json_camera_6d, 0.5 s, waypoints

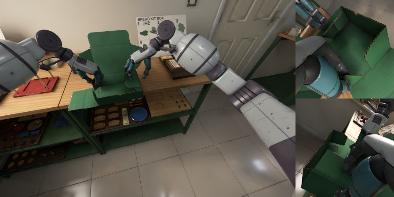R -55 -124 625, -17 71 69, -95 6 -29, 48, tips 21 24 153, 29 92 154, 5 92 154. L -303 -91 644, -6 53 84, -99 3 -10, 0, tips 21 -48 153, 30 -66 153, 6 -68 154. Base. Camera 1318, 0 -69 -73
{"right": {"position": [-0.055, -0.124, 0.625], "rotation": [0.246, 0.707, -0.663, -0.954, 0.056, -0.295], "gripper": 0.048, "thumb": [0.021, 0.024, 0.153], "index": [0.029, 0.092, 0.154], "middle": [0.005, 0.092, 0.154]}, "left": {"position": [-0.303, -0.091, 0.644], "rotation": [0.080, 0.844, -0.530, -0.995, 0.035, -0.095], "gripper": 0.000, "thumb": [0.021, -0.048, 0.153], "index": [0.030, -0.066, 0.153], "middle": [0.006, -0.068, 0.154]}, "base": [0.000, 0.000, 0.000]}

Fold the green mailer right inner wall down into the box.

{"right": {"position": [-0.054, -0.123, 0.626], "rotation": [0.247, 0.707, -0.663, -0.954, 0.057, -0.294], "gripper": 0.048, "thumb": [0.022, 0.024, 0.153], "index": [0.029, 0.091, 0.154], "middle": [0.005, 0.092, 0.154]}, "left": {"position": [-0.298, -0.078, 0.644], "rotation": [0.100, 0.925, -0.365, -0.990, 0.055, -0.133], "gripper": 0.000, "thumb": [0.024, -0.074, 0.142], "index": [0.029, -0.051, 0.147], "middle": [0.007, -0.059, 0.150]}, "base": [0.000, 0.000, 0.000]}
